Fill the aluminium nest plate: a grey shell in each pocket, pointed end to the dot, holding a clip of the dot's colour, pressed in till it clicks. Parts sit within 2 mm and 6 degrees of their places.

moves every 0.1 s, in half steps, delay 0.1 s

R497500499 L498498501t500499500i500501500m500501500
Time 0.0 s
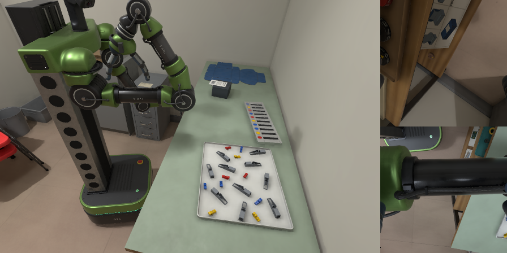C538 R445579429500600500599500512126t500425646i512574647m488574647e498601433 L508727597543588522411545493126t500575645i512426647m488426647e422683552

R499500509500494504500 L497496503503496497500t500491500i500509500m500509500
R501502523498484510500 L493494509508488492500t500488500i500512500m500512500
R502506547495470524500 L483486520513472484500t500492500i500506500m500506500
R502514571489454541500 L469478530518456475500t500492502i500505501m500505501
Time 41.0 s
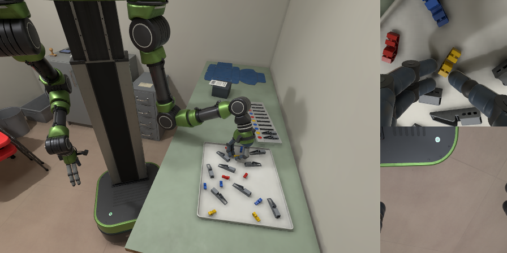C538 R364705412507599487535485408126t500425646i512574647m488574647e340615478 L558658403485599501562510422011t500514645i512486647m488485646e483636444

Lt500496500i500505500m500504500
Lt500501500i500499500m500504500
Lm500504500
L497492503i500499499m500505500
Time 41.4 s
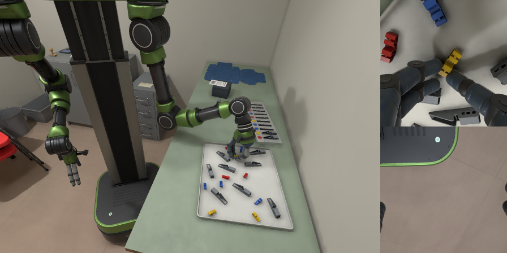C538 R365705412507599487535485408126t500425646i512574647m488574647e340615478 L559658403485599500562510422004t500511645i512489647m488490646e483636444

L499474503m500505500
L508448508499512503500t500498499i500504499m500501499
L523426518499536507500t500494498i500506498m500502498
L537420532496558502500t500498500i500503500m500501500
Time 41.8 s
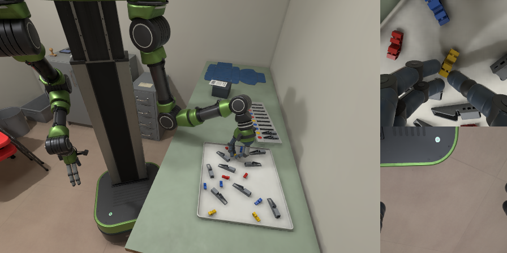C538 R365705412507599487535485408126t500425646i512574647m488574647e340615478 L559654403484599501560510421004t500513645i512489646m488495646e485636444

L547430543487574484500i500501500
L552444550483580464500t500498499i500503499m500503500
L554456555485580443500t500496498i500505498m500504499
L550466552497576432500t500495498i500506498m500504499
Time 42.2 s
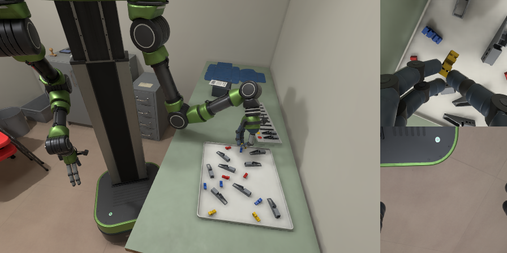C538 R365705412507599487535485408126t500425646i512574647m488574647e340615478 L566643409491600500527503404001t500511645i512489647m488496646e495633443

L546474548511572424500m500503499
L541482539530568422500
L534488533546564424500
L530492529559560429500
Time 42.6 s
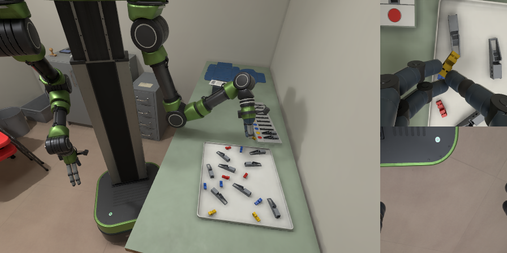C538 R365705412507599487535485408126t500425646i512574647m488574647e340615478 L576638418533595499484504401000t500510644i512490647m488499645e491634447

L524496525569558436500
L522498521575558446500
L519498520583560454500
L519500520587560463500
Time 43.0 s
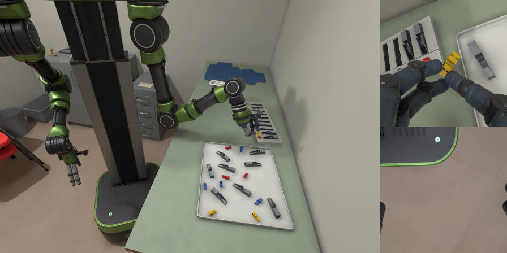C538 R365705412507599487535485408126t500425646i512574647m488574647e340615478 L581637423568573512462549421000t500510644i512490647m488499645e481637447

L519500520590560473500
L521500519593558483500
L524500520595558492500i500505498
L525500522594558501500
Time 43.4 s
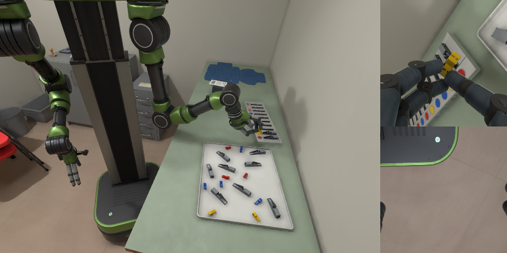C538 R365705412507599487535485408126t500425646i512574647m488574647e340615478 L585636427585550517455585472000t500510644i512491646m488499645e476637447

L529500527593558510500i500505498
L535502531591558520500
L542504537586560529500
L552508545574564540500
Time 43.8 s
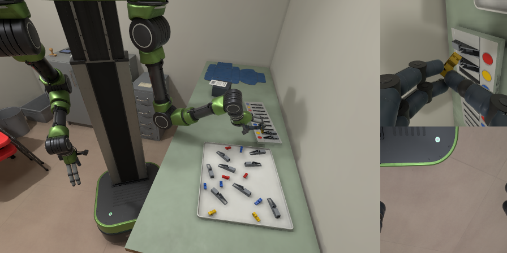C538 R365705412507599487535485408126t500425646i512574647m488574647e340615478 L591636431588545513453581536000t500509644i512492646m488499645e479637446

L564514558559568551500
L570528562538568553500m500502499
L568542563518564549500
L552548550505550537500
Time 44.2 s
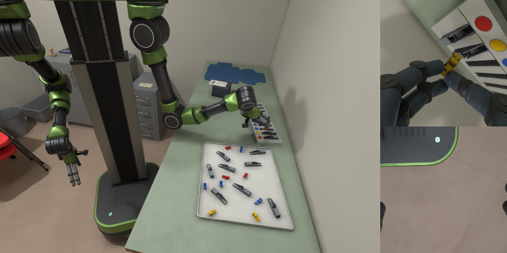C538 R365705412507599487535485408126t500425646i512574647m488574647e340615478 L601639439576565500459548578000t500509644i512492646m488499645e491634444

L532546534500530520500
L513534516
L502520506
hold
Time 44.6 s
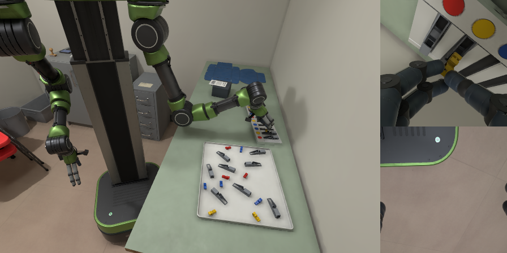C538 R365705412507599487535485408126t500425646i512574647m488574647e340615478 L608648446563576485471541587000t500509644i512492646m488499645e499632447

hold
hold
L500482500
L496464500501502502500
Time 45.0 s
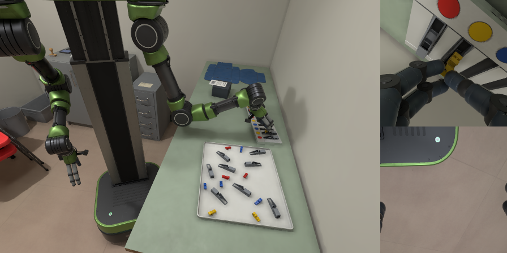C538 R365705412507599487535485408126t500425646i512574647m488574647e340615478 L607649446563576485471541587000t500509644i512492646m488499645e498632447

L475444502504510509500
L450438504508522518500
L428454504518540527500
L417482505527554532500
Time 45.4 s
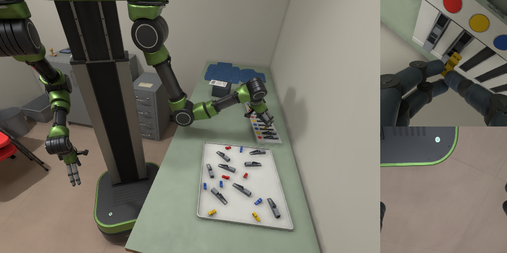C538 R365705412507599487535485408126t500425646i512574647m488574647e340615478 L604642446559579484474538589000t500509644i512492646m488499645e500631447

L417512505532564539500
L424532504534564544500
L435546501532556545500
L448554500527544543500
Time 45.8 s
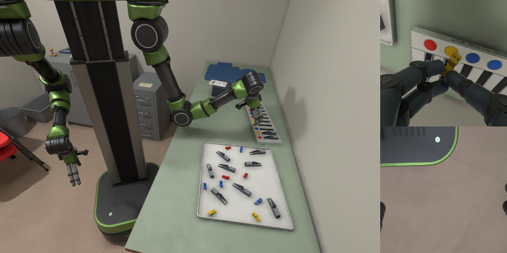C538 R365705412507599487535485408126t500425646i512574647m488574647e340615478 L590642447535592482500519598000t500509644i512492646m488499645e498632447

L463552500516526532500
L478542500507510521500
L488526503
hold
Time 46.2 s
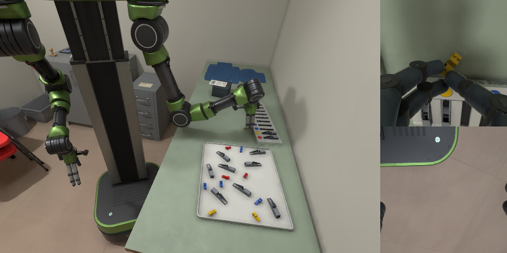C538 R365705412507599487535485408126t500425646i512574647m488574647e340615478 L583651447512599488516510598000t500509644i512492646m488499645e497633446

hold
Li500504498
hold
hold
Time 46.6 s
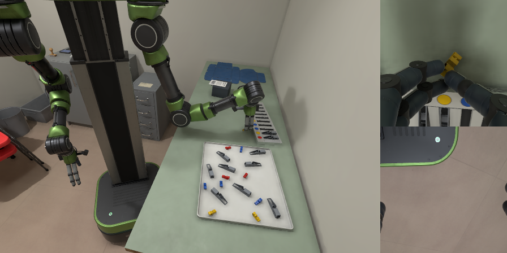C538 R365705412507599487535485408126t500425646i512574647m488574647e340615478 L582652447510599489515510598000t500509644i512492646m488499645e497633446

L501504497504502509500
L505510496510504519500
L507516495513504525500
L507518495513504525500
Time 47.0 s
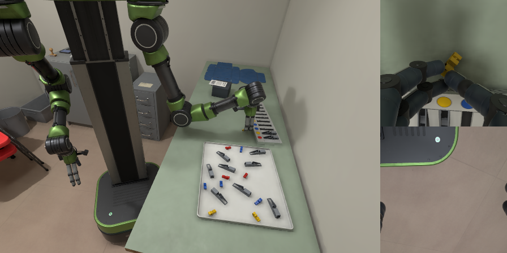C538 R365705412507599487535485408126t500425646i512574647m488574647e340615478 L582653447506599491516508598000t500509644i512493646m488499645e499632446

L505518496510502519500
L501516497507502512500
L500512500
L498508501501500502500
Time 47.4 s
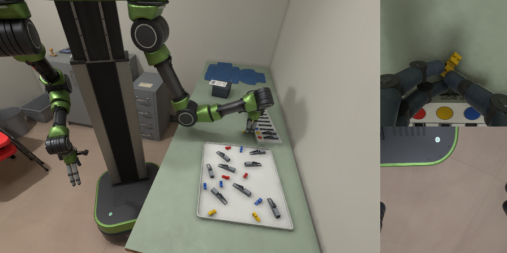C538 R365705412507599487535485408126t500425646i512574647m488574647e340615478 L583656446493600497517504599000t500509644i512493646m488499645e504630444

hold
hold
hold
Li500503499m500501499
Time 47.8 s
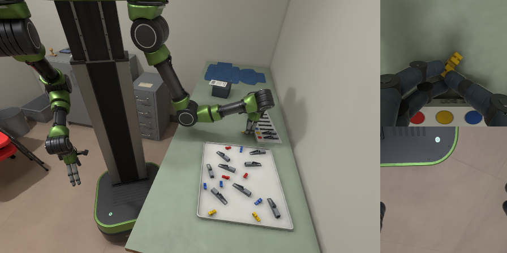C538 R365705412507599487535485408126t500425646i512574647m488574647e340615478 L583658446492600497517504599000t500509644i512493645m488499645e504630444

Lt500499500i500501500m500501500
Lt500501500i500499500m500499500
Lt500502500i500498500m500498500
Lt500504500i500497500m500496500
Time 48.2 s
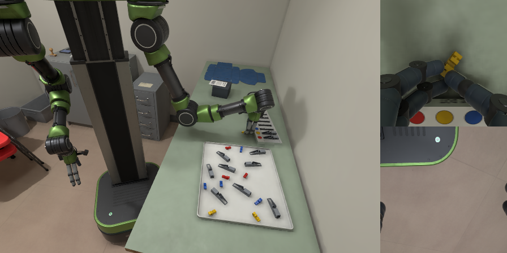C538 R365705412507599487535485408126t500425646i512574647m488574647e340615478 L583658446492600497517504599000t500510645i512492646m488499645e504630444

Lt500504500i500496500m500495500
Lt500508500i500493500m500487501
Lt500505500m500488501
Lt500503501m500490501
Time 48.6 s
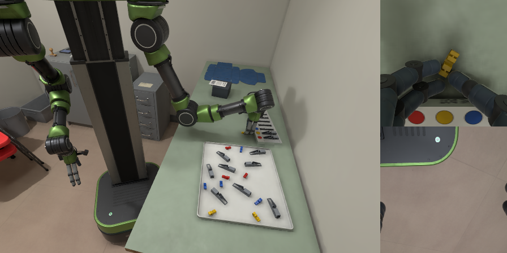C538 R365705412507599487535485408126t500425646i512574647m488574647e340615478 L583658446492600497517504599008t500515645i512487646m488493645e504630444

Li500498501
hold
L498492501497500493500
L498484501495498487500
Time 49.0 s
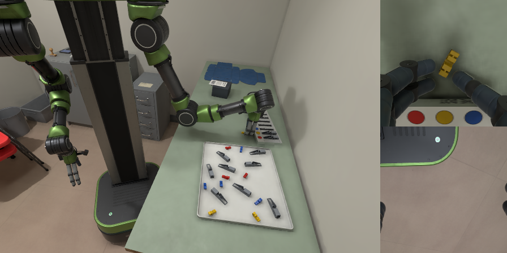C538 R365705412507599487535485408126t500425646i512574647m488574647e340615478 L583658446492600497517504599018t500518645i512483647m488484646e504630444

L496478502490498482500m500499500
L496476500490496481500
L496478500489496479500
L496480500490498481500
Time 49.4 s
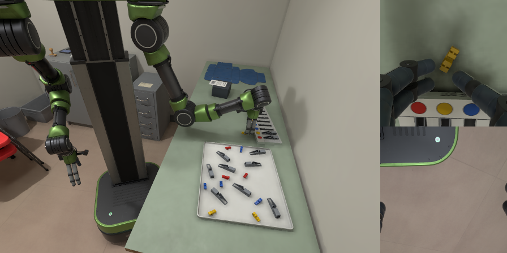C538 R365705412507599487535485408126t500425646i512574647m488574647e340615478 L583655447501600493516507599018t500518645i512483647m488483646e501631445

L496484502492498486500
hold
hold
hold
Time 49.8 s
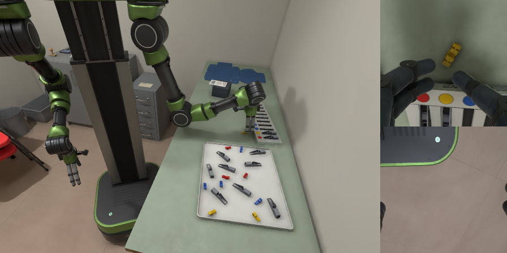C538 R365705412507599487535485408126t500425646i512574647m488574647e340615478 L583652446510599488515510598018t500518645i512483647m488483646e498632446

hold
L502500499500498500500t500498499i500502499m500501500
L504500498500494500500t500495498i500504498m500503499
L504502498t500499500i500501500m500501500
L502504499500494500500t500497499i500503499m500502499
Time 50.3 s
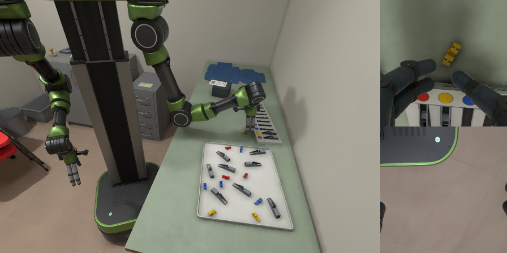C538 R365705412507599487535485408126t500425646i512574647m488574647e340615478 L584652446510599488514510598015t500516645i512484646m488483646e498632446

Lt500496499i500504499m500503499
hold
Lt500502501i500499501m500499501
Lt500504502i500497502
